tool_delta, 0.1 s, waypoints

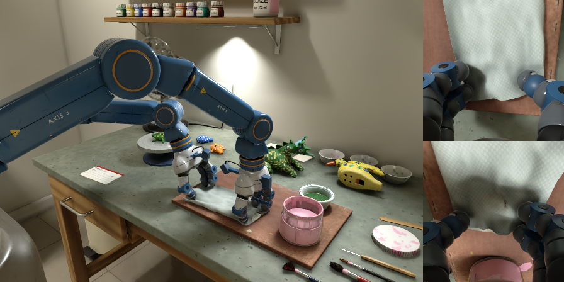R 97 455 688, 4 100 0, 65 -3 76, 48, tips 0 -37 116, 15 34 117, -15 34 118. L -38 452 797, 36 92 -15, -58 10 -81, 49, tips 0 37 116, 15 -35 117, -15 -35 118. Camera 491, 0 37 93, 100 1 0

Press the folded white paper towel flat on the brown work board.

R499507497499499501497t500504500i500500500m500500499 L501494498502499501498t500498500i500500500m500499499
